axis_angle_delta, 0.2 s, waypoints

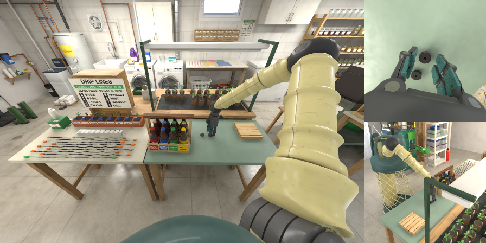R 663 -554 848, 0 1 -100, -92 38 0, 46. Base. Camera 128 -39 1515, 70 -34 -62, -44 -90 0

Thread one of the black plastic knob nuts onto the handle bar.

position: 0.1 0.0 -1.7; rotation: -0.18 -0.21 -0.96 0.2
base: 0.0 0.0 0.0
